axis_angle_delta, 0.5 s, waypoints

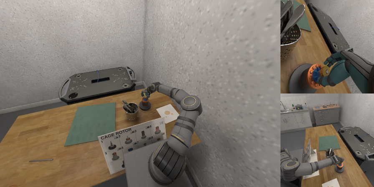R 595 -97 146, -2 -3 -100, 90 44 -3, 39, tips 12 13 105, 20 65 106, 5 65 106. Base. Camera 17 133 817, 67 -21 -71, -30 -95 0

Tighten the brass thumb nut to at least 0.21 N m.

position: 0.1 -0.3 0.2; rotation: 0.05 -0.02 1.00 41.6; gripper: 3.9; thumb: 0.0 -0.1 0.0; index: 0.0 0.0 0.0; middle: 0.0 0.1 0.0
base: 0.0 -0.1 0.0
